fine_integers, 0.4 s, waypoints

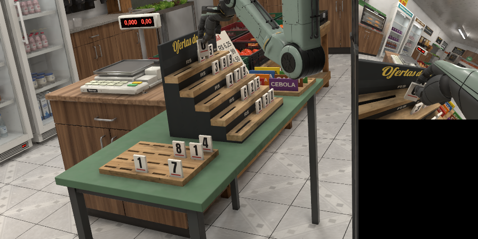R 426 -341 1098, 34 -19 -92, 46 -82 34, 0, tips 24 67 141, 28 88 151, 7 42 110, -13 46 71. Base. Camera 19 1319 1391, 30 -90 -32, -95 -27 -13
42581,-34127,109847,27265,7648,3995,0,2376,6704,14081,2791,8830,15128,720,4156,11034,-1341,4566,7101,0,0,0

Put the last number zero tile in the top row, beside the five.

40761,-41503,110593,26709,9725,4421,0,1948,6903,13955,2777,8552,15095,746,4101,10988,-1345,4613,7180,-1,8,0
